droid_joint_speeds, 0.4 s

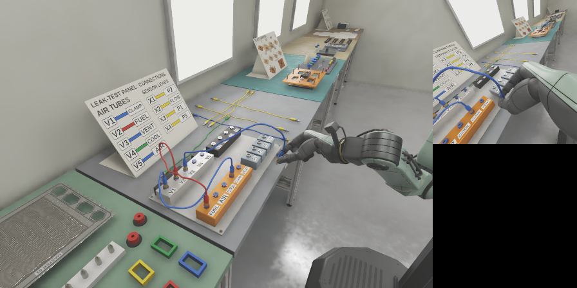R joints -56 -2 132 -61 -103 116, 471 207 978, 73 26 -63, 33 -95 -1, 0, tips 19 42 148, 23 67 150, 8 54 75, -14 52 67. Torso joints 614. Base. Camera 322 808 1410, 45 -70 -55, -85 -53 -2

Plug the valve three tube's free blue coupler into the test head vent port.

[0.54, 0.45, -0.19, 0.53, -0.12, -0.72, 1.00, 0.004, -0.002, 0.000, 0.000, 0.000, 0.000, 0.000, 0.000, 0.000, 0.000, 0.000, 0.000, 0.000, 0.000, 0.000, 0.000]
